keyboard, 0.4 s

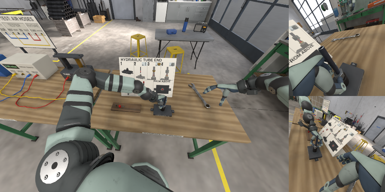R 378 413 339, -36 91 -21, -50 0 87, 81, tips 13 -10 103, 18 89 104, 3 89 105, -11 90 102. L 134 548 382, 34 91 -25, -58 -1 -82, 12, tips 12 -21 91, 16 -56 92, 6 -36 57, -8 -34 51. Base. Head 25 49. Camera 614, 0 76 65, 100 0 0

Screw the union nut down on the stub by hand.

L> f2 s1 e46 x12 thumb 1 3 1 index 0 -2 2 middle 0 0 -3 ring 0 0 -2
